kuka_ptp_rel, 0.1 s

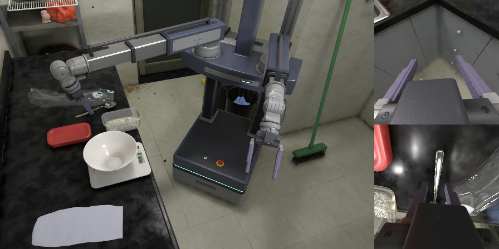R joints 33 146 167 1 -108 4, 593 -511 23, -25 18 -95, -59 -81 0, 34. L joints 10 2 27 0 -35 0, 665 278 114, 81 14 -57, 17 -99 0, 80. Torso joints 508. Camera 1329 259 901, -67 -27 -69, -41 91 5

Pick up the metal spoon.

L: PTP_REL {A1 0.03, A2 0.0, A3 0.0, A4 0.04, A5 0.02, A6 -0.05}
SET_torso({t1 -1.8})
